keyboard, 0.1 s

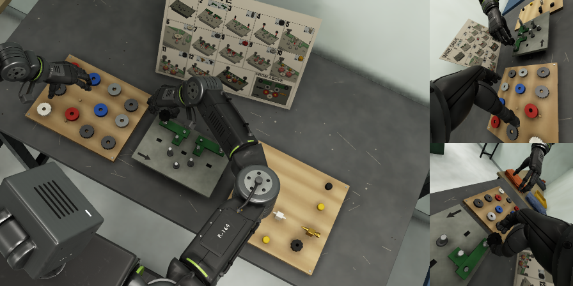R -35 1287 577, 0 100 -1, -95 0 30, 32, tips 13 18 104, 20 63 105, 5 62 105, -8 34 55, -18 33 50. L -283 1253 615, 0 100 0, -95 0 -30, 81, tips 13 10 103, 18 -89 104, 3 -90 105, -11 -90 102, -24 -88 86. Base. Camera 1396, 7 93 36, 100 -8 0

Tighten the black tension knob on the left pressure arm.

R> a1 f3 z5
